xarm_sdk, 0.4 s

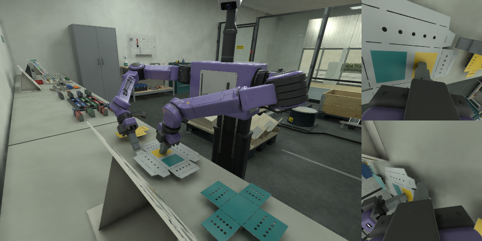R 496 -155 37, 9 64 -76, -11 -75 -65, 0. L 442 -40 43, -4 -38 -92, -13 -92 38, 0. Base. Camera 883 449 426, -70 -62 -35, -67 74 2
right.set_servo_cartesian([495.6, -154.7, 36.9, -139.6, 0.2, -7.8])
right.set_gripper_position(0)
left.set_servo_cartesian([441.8, -40.1, 42.6, 157.5, -0.5, -7.7])
left.set_gripper_position(0)
base.move(0.0, 0.0, 0.0)

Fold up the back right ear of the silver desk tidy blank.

right.set_servo_cartesian([500.6, -133.1, 30.4, -139.8, 0.1, -8.1])
left.set_servo_cartesian([441.1, -39.7, 30.7, 158.0, -0.1, -7.8])
